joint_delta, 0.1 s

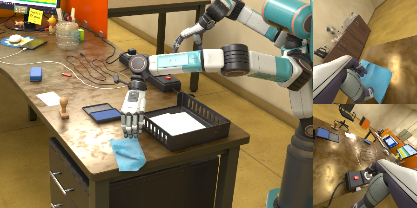R joints 127 14 -82 102 -105 97 -93, 546 80 171, 0 0 -100, 100 0 0, 93, tips 15 -10 122, 21 103 119, 4 105 123, -13 105 119, -28 101 98. L joints -40 131 33 56 87 -81 90, 621 621 55, -8 1 -100, 4 -100 -1, 40, tips 15 -20 122, 21 -75 123, 4 -76 123, -12 -75 120, -28 -77 107. Torso joints 143. Camera 167 2120 858, 22 -89 -41, -96 -26 5

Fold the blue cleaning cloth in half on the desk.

L471524501455525458564499t500500500i500500500m500500500r500500500l500500500
